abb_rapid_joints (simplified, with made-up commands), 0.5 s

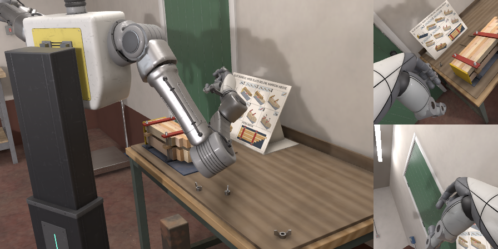R joints -10 39 -18 119 -12 17 103, 497 -201 347, 33 94 -11, 78 -21 59, 24, tips 15 23 122, 17 79 124, 7 47 80, -11 43 71. L joints 85 95 -102 126 105 -28 -11, 521 339 314, -7 -7 -99, -66 75 0, 40, tips 14 -23 135, 24 -79 136, 6 -79 135, -11 -79 132. Torso joints 888. Base. Camera -938 -1058 716, 78 54 -31, 54 -84 -8
T_ROB_R: MoveAbsJ [-10.4,39.1,-17.8,119.3,-11.5,17.1,102.7], v10, fine, tool0;
T_ROB_R: g_MoveTo 23.9;
T_ROB_R: Set_thumb [15.1,23.0,122.4];
T_ROB_R: Set_index [17.3,78.8,123.8];
T_ROB_R: Set_middle [7.0,47.3,80.0];
T_ROB_R: Set_ring [-10.6,43.1,70.8];
T_ROB_L: MoveAbsJ [85.5,94.9,-101.7,126.4,104.9,-28.5,-10.7], v10, fine, tool0;
T_ROB_L: g_MoveTo 39.9;
T_ROB_L: Set_thumb [13.9,-22.5,134.6];
T_ROB_L: Set_index [24.4,-78.7,135.7];
T_ROB_L: Set_middle [6.4,-78.6,135.4];
T_ROB_L: Set_ring [-11.5,-79.2,131.6];
Set_torso [888.4];
Set_base [0.0,0.0,0.0];

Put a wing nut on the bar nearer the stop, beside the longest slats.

T_ROB_R: MoveAbsJ [-23.6,37.7,-6.4,123.7,30.3,-13.1,88.8], v400, fine, tool0;
T_ROB_R: g_MoveTo 23.5;
T_ROB_R: Set_thumb [14.4,23.0,122.4];
T_ROB_R: Set_index [17.3,78.8,123.9];
T_ROB_R: Set_middle [7.0,47.3,80.1];
T_ROB_R: Set_ring [-10.6,43.1,70.9];
T_ROB_L: MoveAbsJ [85.4,94.8,-101.7,126.4,104.9,-28.4,-10.7], v10, fine, tool0;
T_ROB_L: g_MoveTo 40.3;
T_ROB_L: Set_thumb [13.6,-22.5,134.3];
T_ROB_L: Set_index [24.4,-78.6,136.1];
T_ROB_L: Set_middle [6.3,-78.1,135.4];
